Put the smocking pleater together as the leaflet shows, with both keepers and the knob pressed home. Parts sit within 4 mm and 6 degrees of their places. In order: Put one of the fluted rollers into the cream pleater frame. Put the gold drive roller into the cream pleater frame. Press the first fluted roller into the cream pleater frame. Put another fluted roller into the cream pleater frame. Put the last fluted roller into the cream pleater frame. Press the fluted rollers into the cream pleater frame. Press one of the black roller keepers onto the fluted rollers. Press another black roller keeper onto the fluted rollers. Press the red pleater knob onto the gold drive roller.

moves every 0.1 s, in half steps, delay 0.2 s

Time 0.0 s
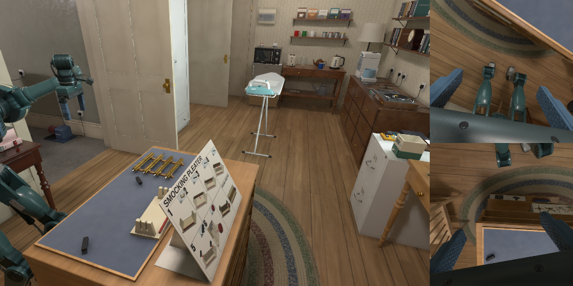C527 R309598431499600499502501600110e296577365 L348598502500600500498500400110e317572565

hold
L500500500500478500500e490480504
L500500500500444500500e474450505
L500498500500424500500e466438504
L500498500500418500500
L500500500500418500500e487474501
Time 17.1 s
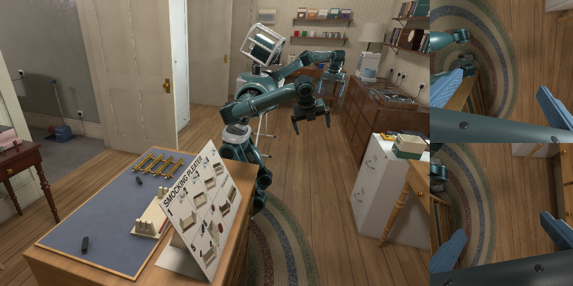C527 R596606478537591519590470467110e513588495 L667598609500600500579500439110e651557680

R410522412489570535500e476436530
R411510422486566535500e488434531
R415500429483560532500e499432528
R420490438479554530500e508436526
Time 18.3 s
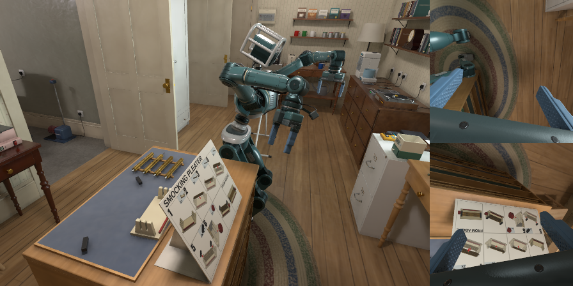C527 R553601440472592471519476405110e516552510 L667598609500600500580500439110e651557680

R492488491494508505500
R497492494497504503500
hold
hold
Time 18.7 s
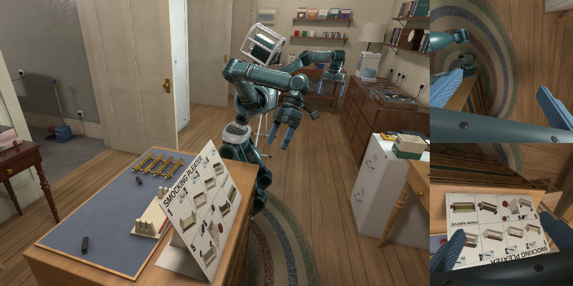C527 R551598437466589468513471405110e518550510 L667598609500600500579500439110e651557680

hold
R501502501
R508506503501496499500
R521512505504492493500
R539522510509486489500
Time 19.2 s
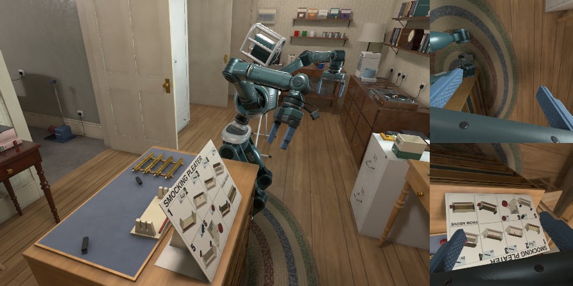C527 R551599438467589468514471405110e518550510 L667598609500600500579500439110e651557680

R556530516512478486500
R574536524515472481500
R589536534518468475500
R605534545521462470500
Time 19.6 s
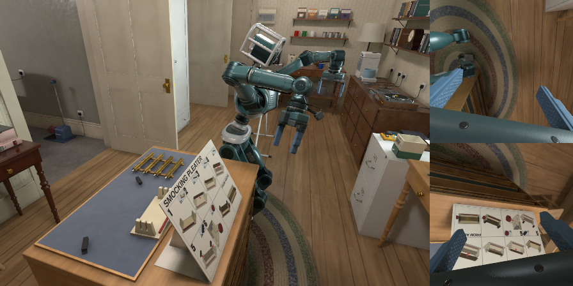C527 R561604440478593471524476406110e518552508 L667598609500600500580500439110e651557680

R615528556521456464500
R626520571521450458500
R633506587523446454500
R631492599523446448500
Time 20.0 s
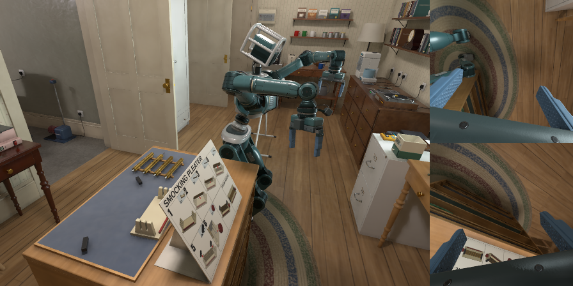C527 R588611454514598486550481416110e517564501 L667598609500600500580500439110e651557680

R613484600526456446500
R579488582526472454500
R552500561522488465500e492548491
R539506551524496473500e492540494
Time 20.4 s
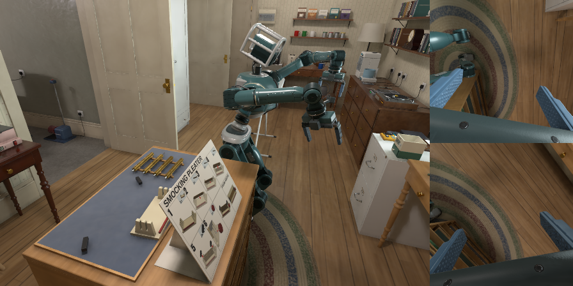C527 R612609474549586513567473431110e517578495 L667598609500600500579500439110e651557680

R536504551525496477500e496538493
R541500555525496477500e502534493
R542498559526496478500e504534493
R543492564528494480500e509534492
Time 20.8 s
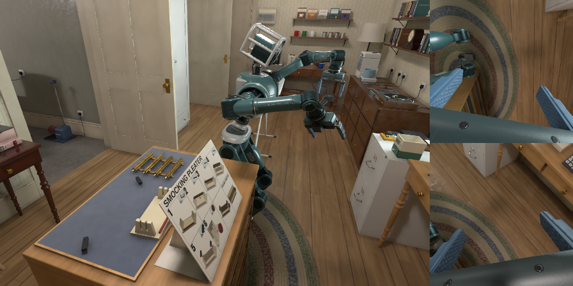C527 R621609485563572529564473428110e516587494 L667598609500600500580500439110e651557680

R543486567526494478500e513528491
R543482569526494481500
R541476571525492482500e520520489
R537476572525490485500
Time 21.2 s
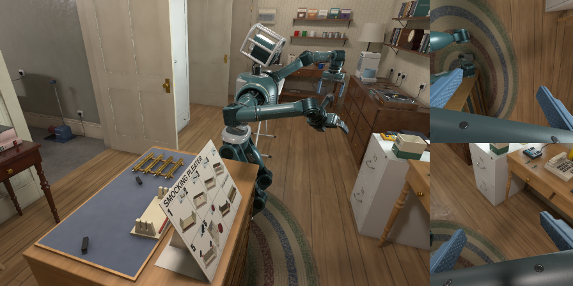C527 R630606500572554544563478426110e519593492 L667598609500600500579500439110e651558680

R534472572525490485500
R530472570522492488500
R526472569520492489500
R523472566519494491500e523502492
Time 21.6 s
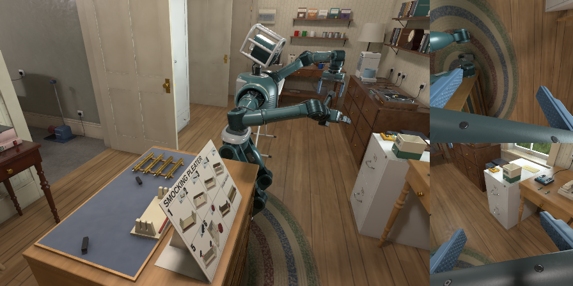C527 R638601516573537558566484427110e524596490 L667598609500600500579500439110e650558680

R519474562517494495500e524502494
R515476557516494496500e523506492
R512480551514494498500e519488496 Le499500499
R510482546513494499500
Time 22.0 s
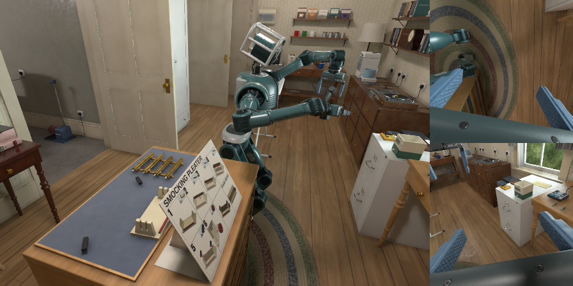C527 R642595530571526565569490428110e530598488 L667598609500600500579500439110e651557680

R508476550513494499500e514474498 Le499500499
R508478553513496499500
R507480548511498500500
R504486534508498500500e510484502
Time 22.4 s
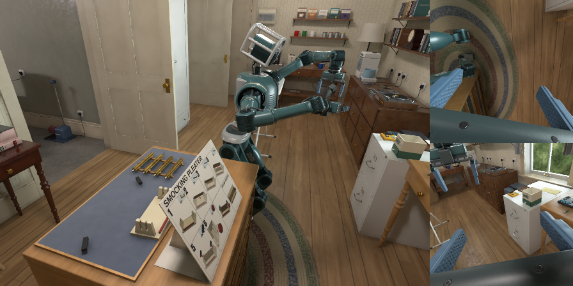C527 R643592536569521569571494430110e532596488 L667598609500600500579500439110e651557680

R503494521507498502500
R501492516
R501496513503500500500
R501496510
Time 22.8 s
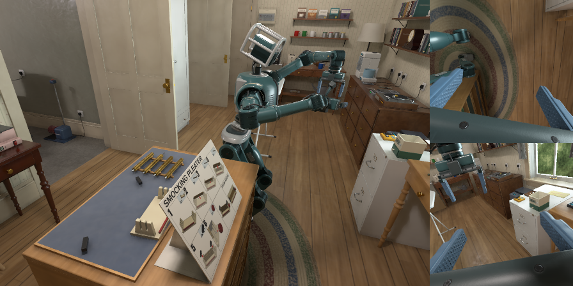C527 R645589544568517571572500431110e535592488 L667598609500600500579500439110e650557680

R500498506
hold
hold
B499500500
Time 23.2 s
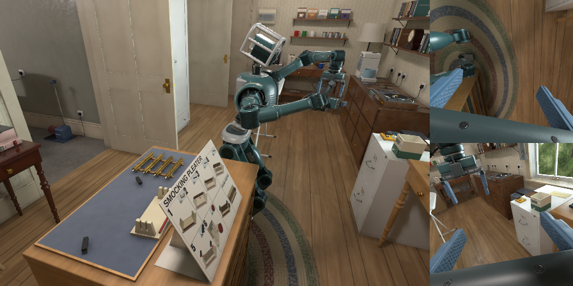C527 R645589545568517571572500431110e535592488 L667598609500600500579500439110e650557680

B497500500
B492500500
B485500500
B479501501
B473501501
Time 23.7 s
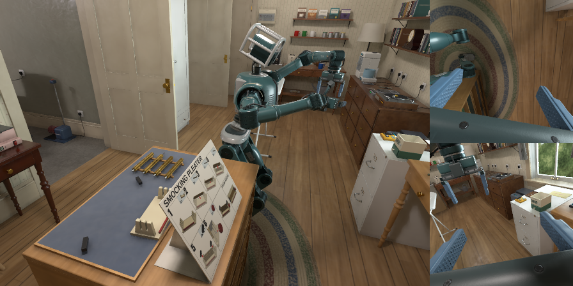C527 R643589546568517571572500431110e532592489 L665599609500600500579500439110e647557682

B468501500
B463501500
B457501501
B452501501
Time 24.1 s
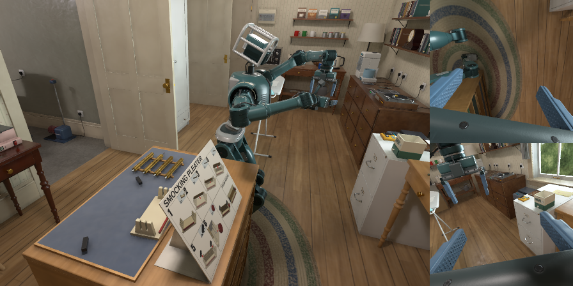C527 R631589551568517571572500431110e519592494 L654598614500600500580500439110e634557687

B448501501
B445501501
B440501501
B437501501
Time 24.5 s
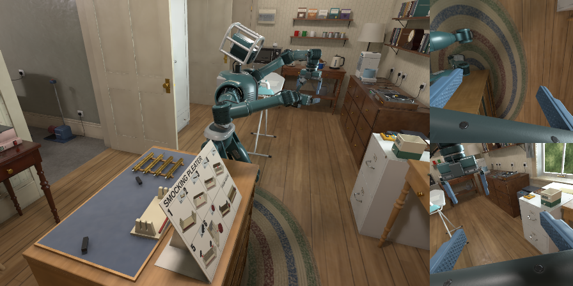C527 R611589558568517571572500431110e498592501 L633598622500600500580500440110e613557695

B434501502
B432502502
B430502501
B428502501
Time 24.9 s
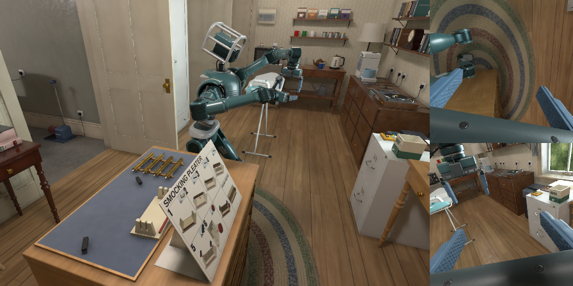C527 R585589568568517572573500431110e472592511 L607598632500600500580500440110e586557705

B427501501
B427501501
B428502502
B428502502
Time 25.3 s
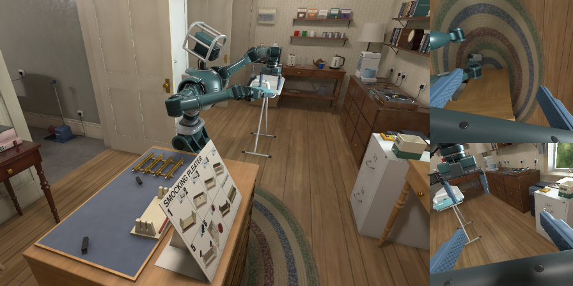C527 R555589580568516572573500431110e442592522 L577598643500600500580500440110e556557716

B429502501
B431501501
B433501501
B436501501
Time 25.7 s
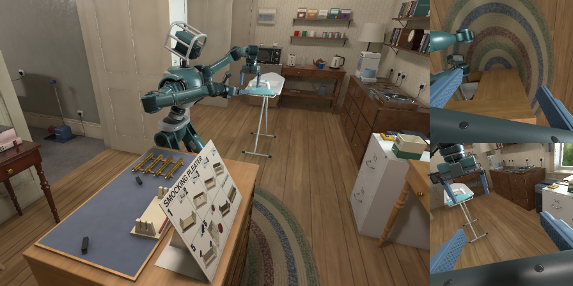C527 R529589590567517572573500432110e421592530 L551598654500600500580500441110e533557725

B438502501
B441501502
B446501501
B450501501
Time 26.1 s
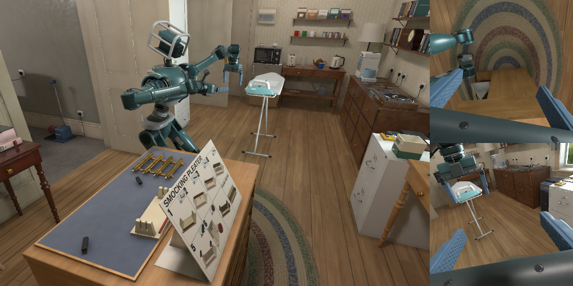C527 R502589599567516572573500432110e394592540 L524598663500600500581500441110e506557735

B455501501
B460501501
B465501501
R501502499501500501500 B470501500
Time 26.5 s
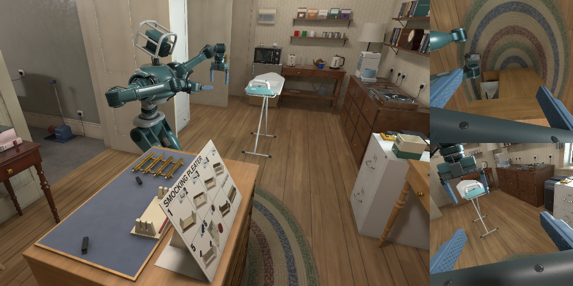C527 R482589607567516573574500432110e373592547 L503598671500600500581500441110e484557742

B476501500
B482500500
B488500501
B494500500
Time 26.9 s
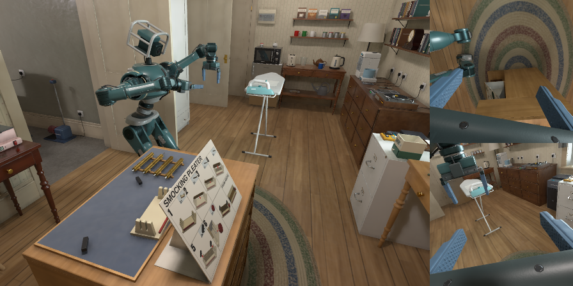C527 R468589612567516573574501432110e359592552 L489598676500600500581500441110e470557748

R503500500 B496498500
R503500500 B492492500
B485485500
B477478500
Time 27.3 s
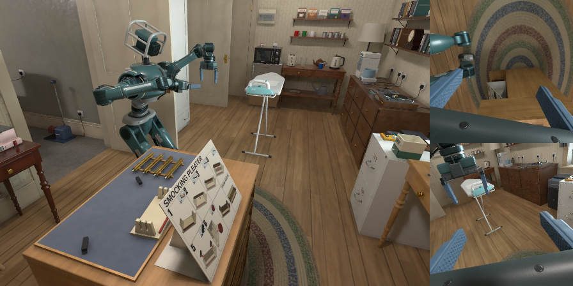C527 R465589613567517573574501432110e356592551 L487599677500600500581500441110e467557747

B472472500
B468469501
B467468501
B468469500
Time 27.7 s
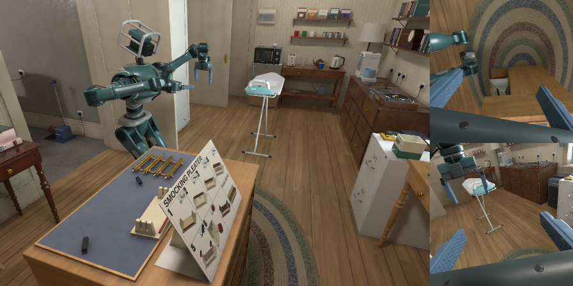C527 R452589606567517573574501432110e342592544 L473598670500600500581500441110e452557740

B471471500
B475476500
B482482500
B489490500
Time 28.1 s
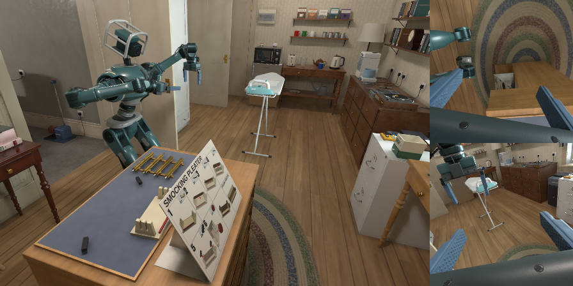C527 R435589597567516573574501433110e326592536 L456598661500600500581500442110e436557732

hold
B500499500
B501497500
B500495500
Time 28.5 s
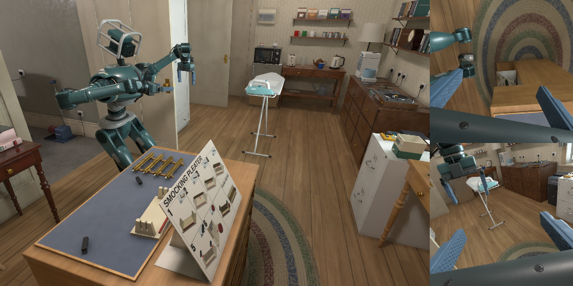C527 R430589595567516573574501432110e322592534 L451598659500600500581500441110e433557730

B500492500
B500490500
B500489500
B500487500
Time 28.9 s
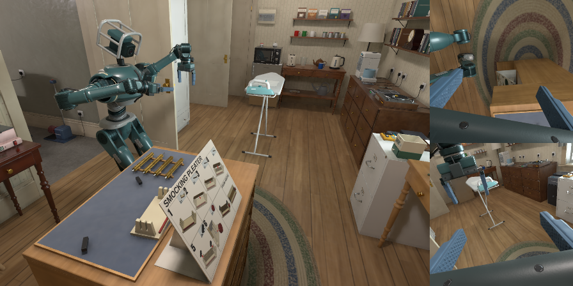C527 R430589593566517573574501433110e321592531 L451598657500600500581500442110e432557727

B500485500
B499483500
B499482500
B500480500
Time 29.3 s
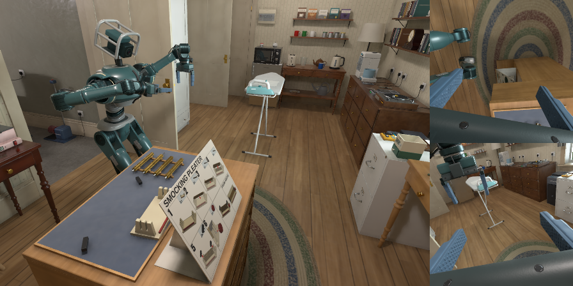C527 R428589587566516573574501433110e319592525 L449598651500600500581500442110e430557721

B501478500
B500476500
B500475500
B500474499
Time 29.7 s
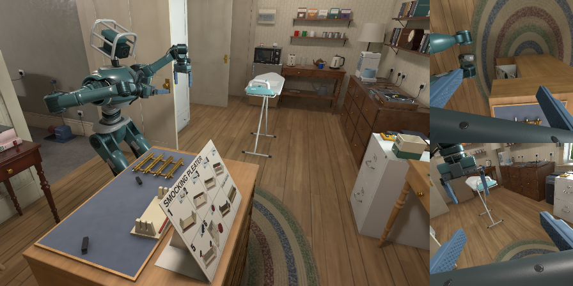C527 R425589578566517573574501433110e317592516 L446598642500600500581500442110e427557712

B500472499
B500470500
B500469500
B500468500
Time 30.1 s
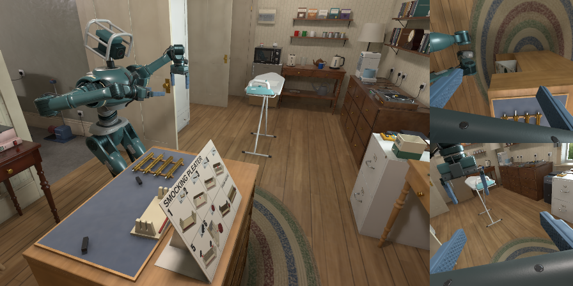C527 R421589567567517573574501432110e313592505 L442598631500600500581500441110e423557700

B500467500
B500466500
B500465500
B500464500
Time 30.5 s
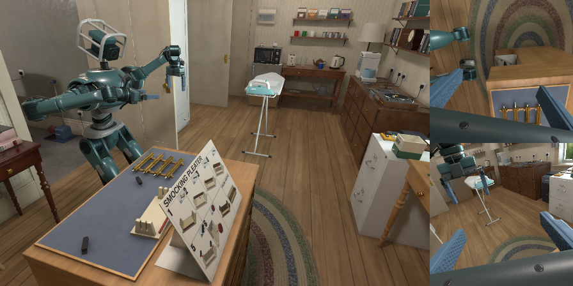C527 R417589553567516573574501432110e308592491 L438598617500600500581500441110e419557687

B500463499
B500462499
B500461500
B500461500
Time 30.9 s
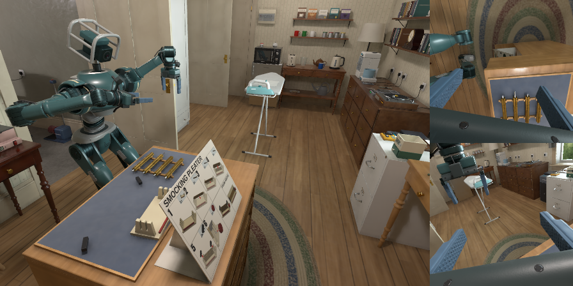C527 R412589538567516573574501432110e303592475 L433598602500600500581500441110e414557671

B500461500
B500460500
B500460500
B500459499
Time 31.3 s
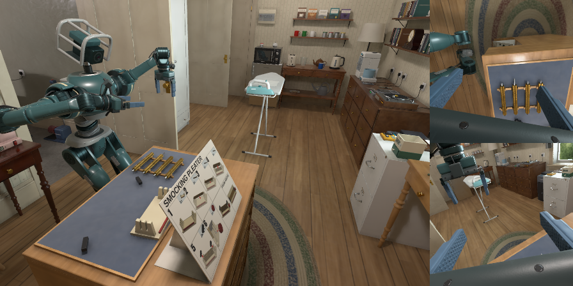C527 R407589521567516573574501432110e298592459 L428598585500600500581500441110e409557654

B500459499
B500460500
B500460500
B500460500
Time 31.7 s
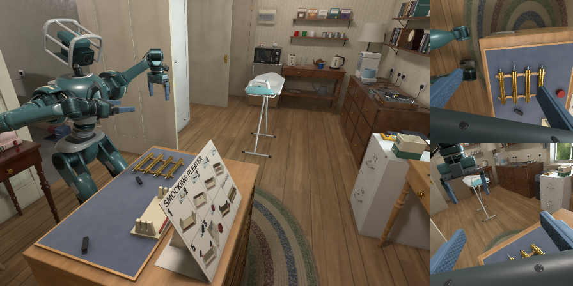C527 R401589504567516573573501432110e292592442 L422598568500600500581500441110e403557637

B500460500
B500461500
B500461500
B500462500
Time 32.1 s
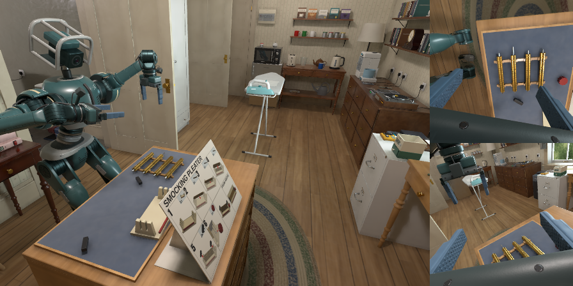C527 R396589487567516573573501432110e287592425 L417598551500600500581500441110e398557621

B500462499
B500463499
B500464500
B500465500
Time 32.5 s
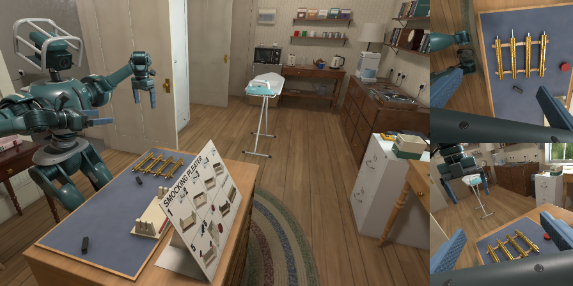C527 R390589471567516572573501432110e281592409 L412598535500600500581500441110e393557605

B500466500
B500467500
B500469500
B500470500
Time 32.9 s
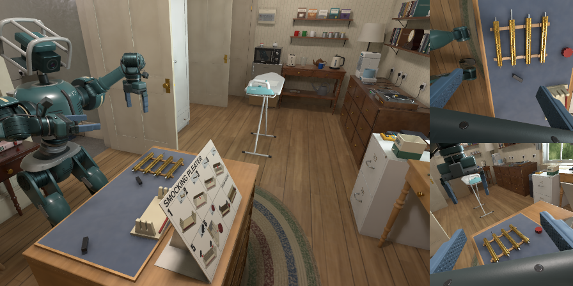C527 R385589457567516572573501432110e277592395 L407598521500600500581500441110e388557590

B500471500
B500472499
B500474499
B500475500
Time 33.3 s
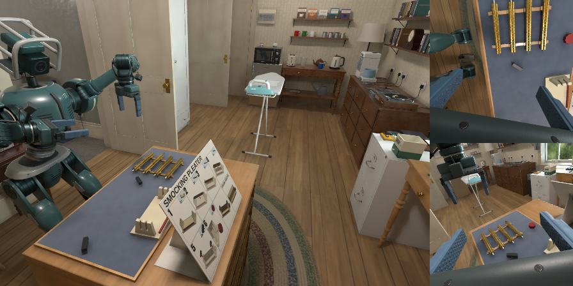C527 R381589444567516572573501432110e272592383 L403598508500600500581500441110e384557578

B500477500
B500479500
B500481500
B500482500
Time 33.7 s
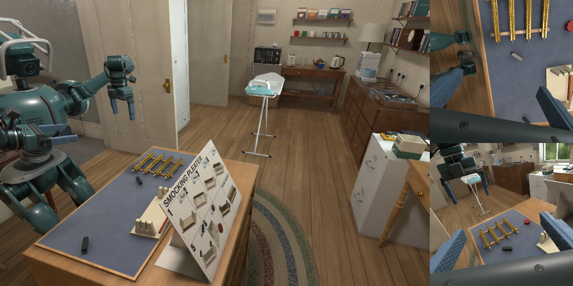C527 R378589434567516572573501432110e269592373 L399598498500600500581500441110e381557568

B500484500
B500486500
B500488500
B500489500
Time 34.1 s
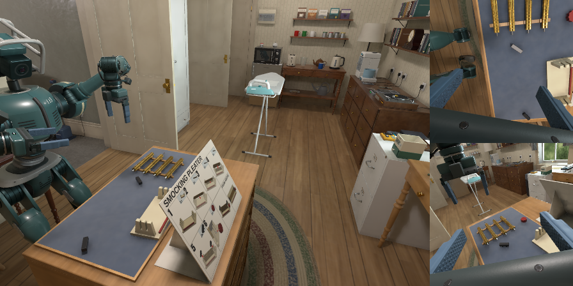C527 R376589427567516572573501432110e267592366 L397598491500600500581500441110e379557561

B500491500
B500493500
B500496500
B500498500
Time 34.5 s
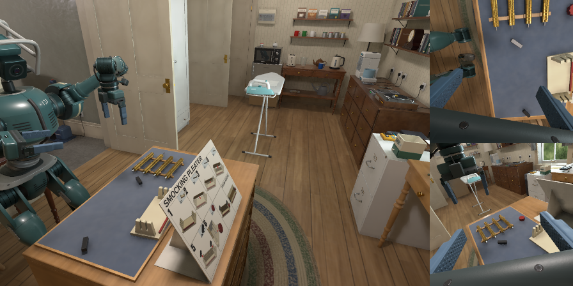C527 R374589422567516572573501432110e266592363 L396598486500600500581500441110e377557558

hold
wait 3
B501499500
B502498500
B502497500
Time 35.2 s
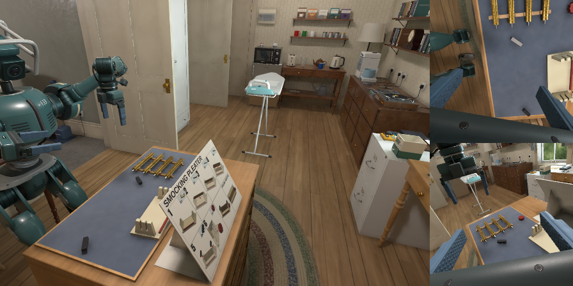C527 R374589422567516572573501432110e266592362 L396598486500600500581500441110e377557557

B502496500
B503496500
B504496500
B504495500
